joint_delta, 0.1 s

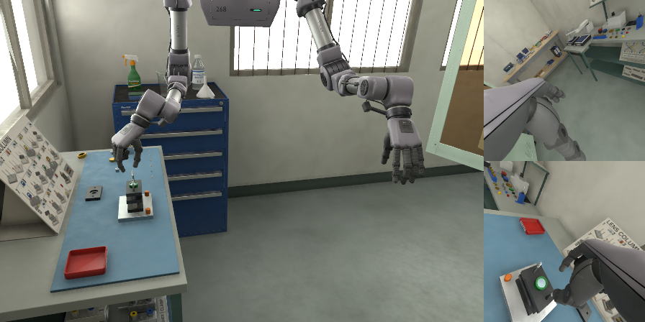R joints -13 2 96 -30 -57 56, 390 -354 164, 3 -3 -100, 71 -70 4, 20, tips 15 22 124, 23 70 126, 5 43 74, -11 40 66, -27 38 59. L joints 21 21 78 22 -63 -5, 593 425 269, 0 0 -100, -100 0 0, 96, tips 15 12 123, 26 -105 124, 5 -106 125, -16 -106 122, -40 -102 103. Torso joints 777. Base. Camera 1528 0 703, -91 2 -41, 0 100 3

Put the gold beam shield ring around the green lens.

R453547537527459570501t500500500i500500500m500500500r500500500l500500500 L500500501499500500500 B500500500
